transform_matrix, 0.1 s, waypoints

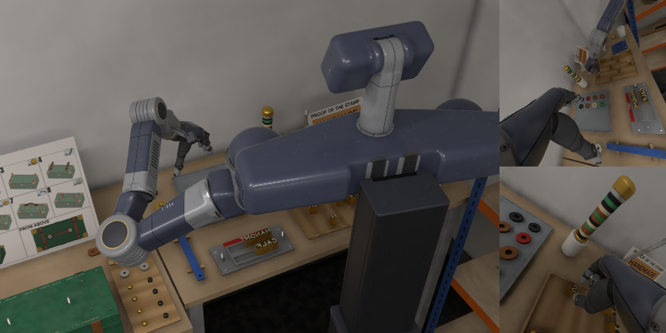R 571 -31 862, 0 0 -100, 100 2 0, 10, tips 15 29 125, 15 65 125, 6 43 74, -10 40 66, -21 39 60. L 403 301 1106, 0 0 -100, -63 78 0, 96, tips 15 12 123, 21 -106 124, 4 -106 125, -13 -107 122, -28 -104 102. Base. Camera -804 438 2147, 73 -17 -66, -23 -97 0
right matrix: -0.019 1.000 0.001 0.571 1.000 0.019 0.003 -0.031 0.003 0.001 -1.000 0.862; gripper: 0.010; thumb: 0.015 0.029 0.125; index: 0.015 0.065 0.125; middle: 0.006 0.043 0.074; ring: -0.010 0.040 0.066; little: -0.021 0.039 0.060
left matrix: -0.780 -0.625 -0.005 0.403 -0.625 0.780 -0.001 0.301 0.004 0.002 -1.000 1.106; gripper: 0.096; thumb: 0.015 0.012 0.123; index: 0.021 -0.106 0.124; middle: 0.004 -0.106 0.125; ring: -0.013 -0.107 0.122; little: -0.028 -0.104 0.102
base: 0.000 0.000 0.000

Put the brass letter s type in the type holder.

right matrix: -0.019 1.000 -0.004 0.572 1.000 0.019 0.004 -0.028 0.004 -0.004 -1.000 0.856; gripper: 0.011; thumb: 0.014 0.028 0.125; index: 0.014 0.066 0.126; middle: 0.006 0.044 0.073
left matrix: -0.780 -0.626 -0.005 0.403 -0.626 0.780 -0.001 0.301 0.004 0.002 -1.000 1.106
